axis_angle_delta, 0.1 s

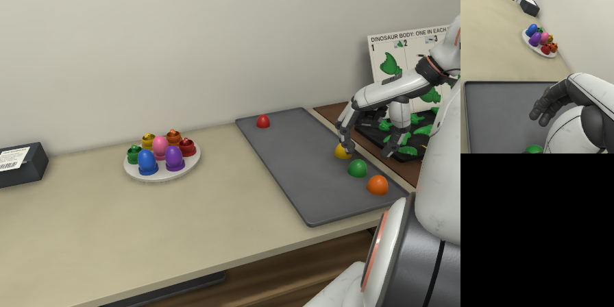R 353 -388 123, 0 2 -100, 90 44 1, 56, tips 21 28 177, 34 105 178, 9 105 178, -14 57 93, -31 56 85. Base. Camera 42 215 521, 70 -47 -55, -59 -81 -6

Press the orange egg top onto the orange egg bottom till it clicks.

position: -2.9 -2.1 -2.7; rotation: -0.37 0.18 -0.91 1.1; gripper: 5.5; thumb: 0.0 0.0 0.0; ring: 0.0 0.0 -0.1; little: 0.0 -0.1 -0.1
